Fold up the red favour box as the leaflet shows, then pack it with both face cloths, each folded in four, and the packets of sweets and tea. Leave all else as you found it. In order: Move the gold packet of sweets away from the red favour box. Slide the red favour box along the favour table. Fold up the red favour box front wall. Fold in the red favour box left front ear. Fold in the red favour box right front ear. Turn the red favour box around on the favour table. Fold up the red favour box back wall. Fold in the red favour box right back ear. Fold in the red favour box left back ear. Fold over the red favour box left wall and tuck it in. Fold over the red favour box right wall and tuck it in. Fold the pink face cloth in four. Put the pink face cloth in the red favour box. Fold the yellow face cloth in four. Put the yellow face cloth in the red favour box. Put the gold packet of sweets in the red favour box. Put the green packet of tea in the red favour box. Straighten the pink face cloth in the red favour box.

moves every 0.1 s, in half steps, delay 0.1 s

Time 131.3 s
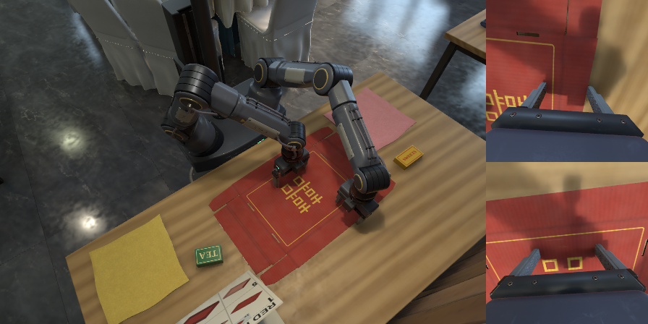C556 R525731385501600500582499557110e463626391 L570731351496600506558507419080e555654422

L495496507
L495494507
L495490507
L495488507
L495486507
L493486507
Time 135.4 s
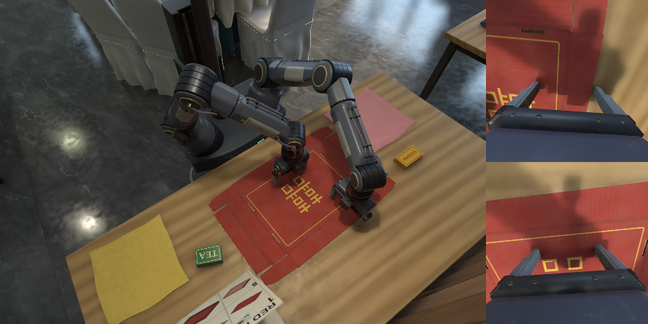C556 R525731385501600500582499557110e463626391 L568731352496600506558507419110e555652422

L500498502
hold
hold
L498500500
hold
hold
L498498502500500500497
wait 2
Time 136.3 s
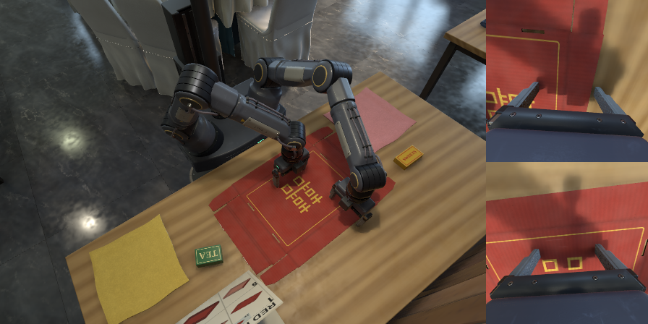C556 R525731385501600500582499557110e463626391 L568731352496600506558507419110e555652423

L500500500500500500509
hold
L500500500500500500497
hold
hold
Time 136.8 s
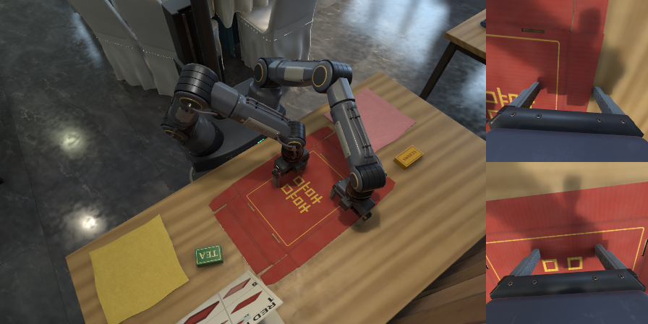C556 R525731385501600500582499557110e463626391 L568731352496600506558507419107e555652422

hold
hold
L500498502500500500497
hold
L500498502500500500497
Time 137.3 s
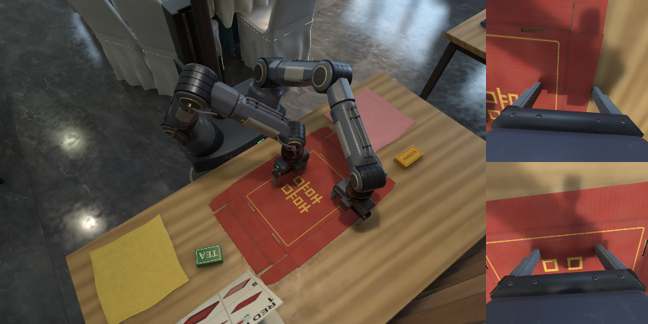C556 R525731385501600500582499557110e463626391 L568731352496600506558507419101e555652422

hold
L498500500500500500497
hold
L498500502500500500497
hold
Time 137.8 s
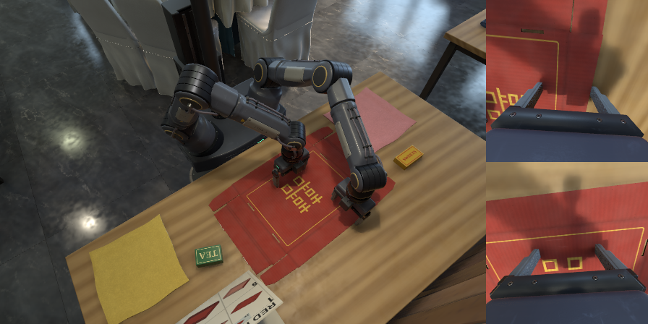C556 R525731385501600500582499557110e463626391 L568731351496600506558507419095e555652422

L496500504500500500497
hold
hold
hold
hold
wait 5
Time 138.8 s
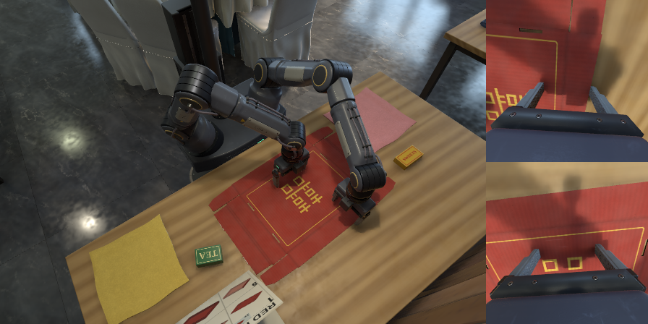C556 R525731385500600500582499557110e463626391 L568731351497600505558506419091e555652423

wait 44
L495498507
L495496507
hold
L495494507
L495492507
L495492507
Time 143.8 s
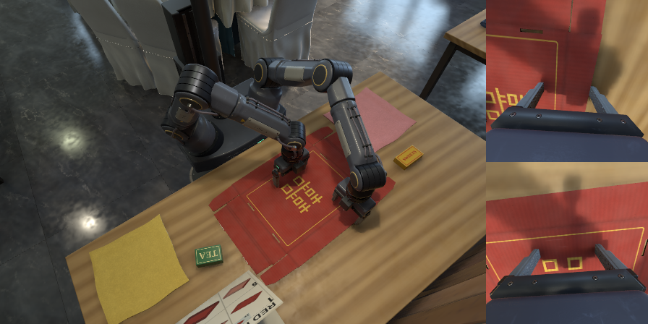C556 R525731385500600500582499557110e463626391 L568730351497600505558506419091e555652423

L495494507
L498494504500500500497
R498518500
L500496502
L500498502500500502509
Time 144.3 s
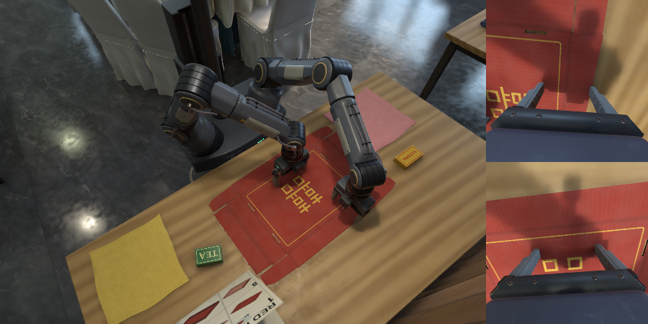C556 R525731385501600500582499557110e463626391 L567729352497600505558506419090e555651424

hold
L500500502500500500497
hold
hold
hold
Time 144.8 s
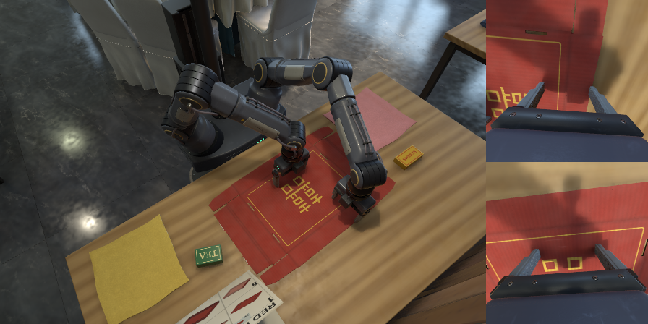C556 R525731385501600500582499557110e463626391 L568729352496600505558507419089e555651424

hold
L498498500500500500497
hold
L498500500500500500497
hold
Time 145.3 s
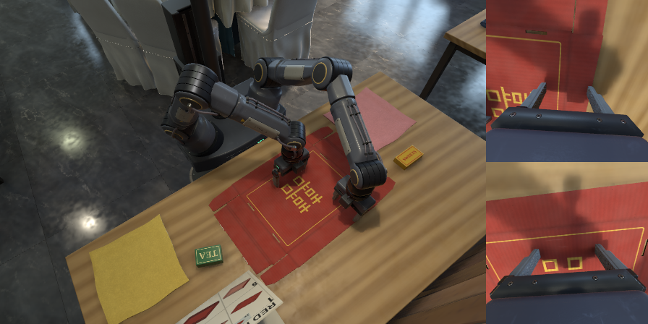C556 R525731385501600500582499557110e463626391 L567729352496600506558507419078e555651424

L500500502500500500497
hold
L500498502500500500497
hold
L500498500500500500497
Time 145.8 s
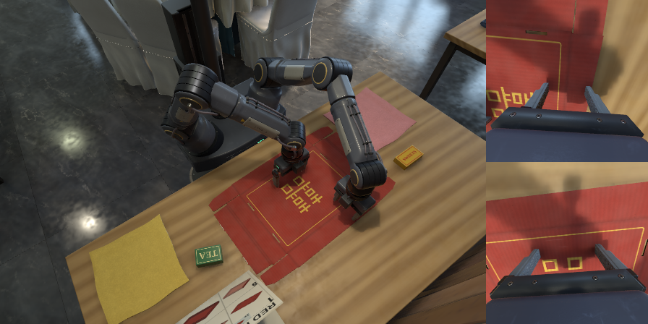C556 R525731385501600500582499557110e463626391 L568729352496600506558507419072e555651424

hold
L498500500500500500497
hold
L500500502500500500497
hold
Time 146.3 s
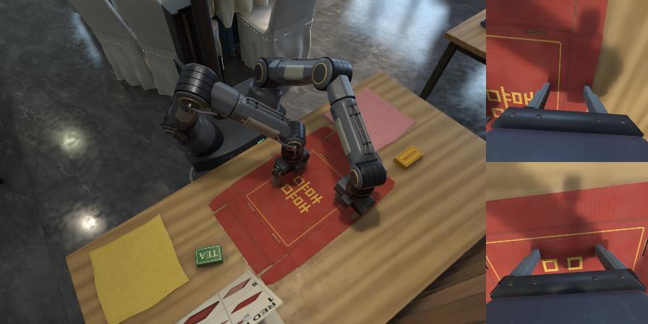C556 R525731385501600500582499557110e463626391 L567729352496600506558507419063e555651423

L500498502500500500497
L498498500
L498498500500500500497
hold
L500500500500500500497
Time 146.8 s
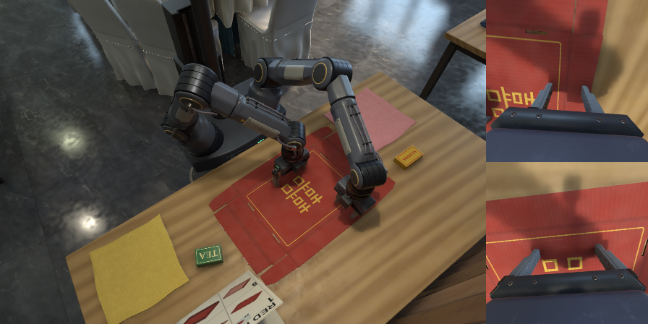C556 R525731385501600500582499557110e463626391 L567729352496600506558507419057e555651423

hold
L500500502500500500497
hold
L500498502500500500496
L500500498500494500500
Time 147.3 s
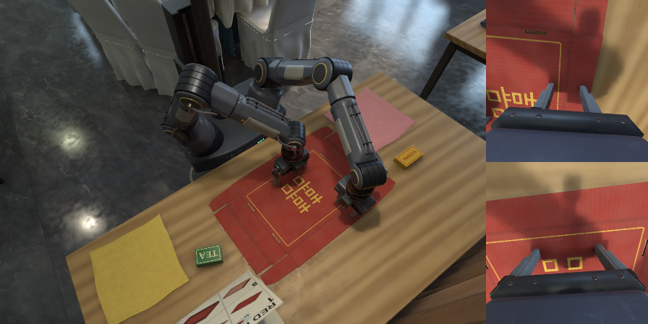C556 R525731385501600500582499557110e463626391 L568729352496600506558507419047e555651423

L500500496500486498496
L499500492500476498500
R498516500 L501496490500470498496
L503496490500466498500
L503496492498466498496
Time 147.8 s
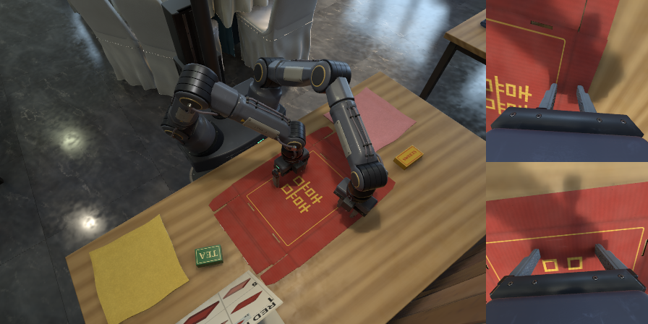C556 R525731385500600500582499557110e463626391 L568729351496600505571506430039e554652422

L503498490498466498500
L503496490500466498496
L503498490500466500500
L505498490498466500496
L505498491498466498500
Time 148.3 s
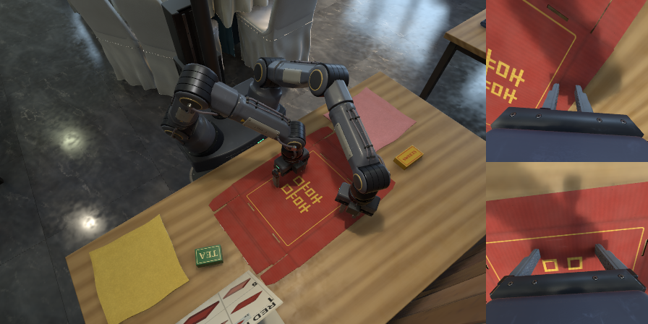C556 R525731385500600500582499557110e463626391 L569728348496600503589505455027e552653420

L505496491500466498496
L503496490500466498500
L503496490500466498496
L503496490500468498500
L505496490500468498496
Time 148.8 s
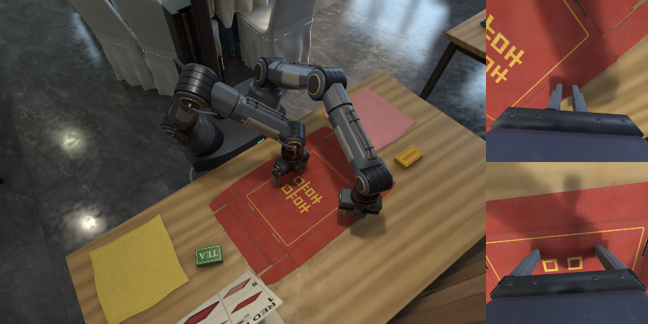C556 R525731385500600500582499557110e463626391 L570728345497600502599503484019e551655418

L503496490498466498500
L503498490498466498496
L505498490500466498500
L503498490500466500497
L503496492498466500500
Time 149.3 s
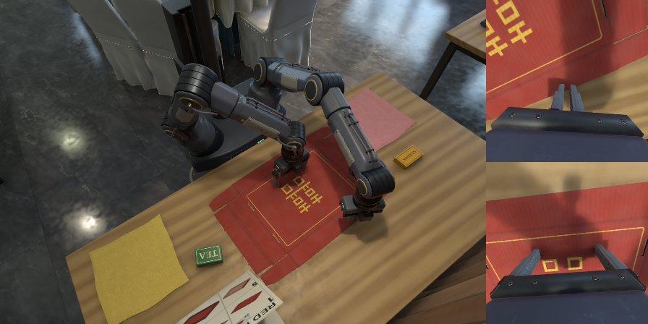C556 R525731385500600500582499557110e463626391 L571727342498600501599502514006e549657416

L503498494498468498497
L505498491500466498500
L505496490500466498500
L505496490500466498500
L503498492500468498500
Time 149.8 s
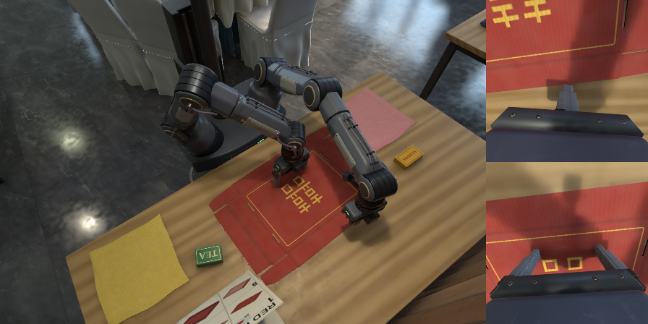C556 R525731385500600500582499557110e463626391 L572726339499600499591501542000e548660414

L503502492500474498500
L503506492498480500500
L503512492498488500500
L505512493
L504512496
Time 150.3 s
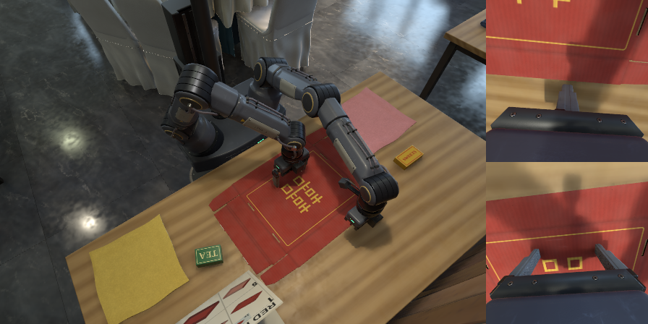C556 R525731385501600500582499557110e463626391 L573728337500600499581501558000e547664412

L504508498
L502506500
hold
hold
hold
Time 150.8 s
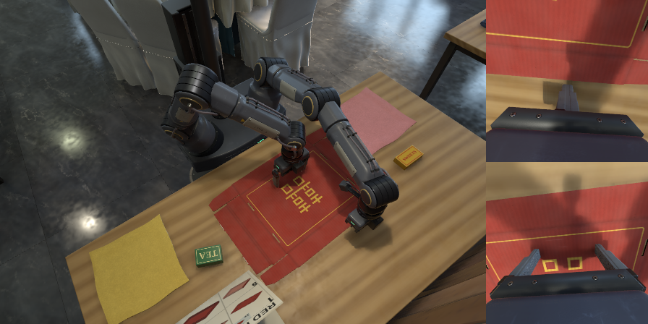C556 R525731385501600500582499557110e463626391 L574730336500600499581501558000e547667410

hold
L500500500
L498502500
L498504500
L498504500
L498504500
L498506500
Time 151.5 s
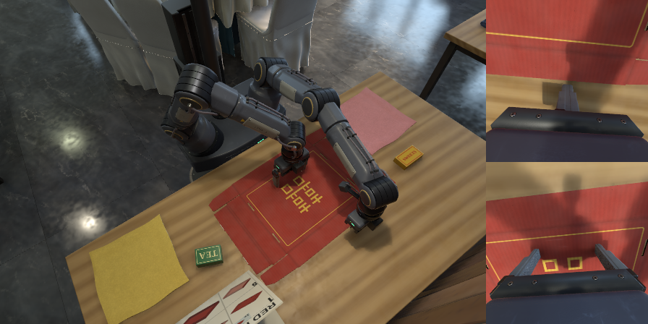C556 R525731385501600500582499557110e463626391 L574731336500600499581501558000e547667410

L498506500
L500506500
L500504502
L500498502
hold
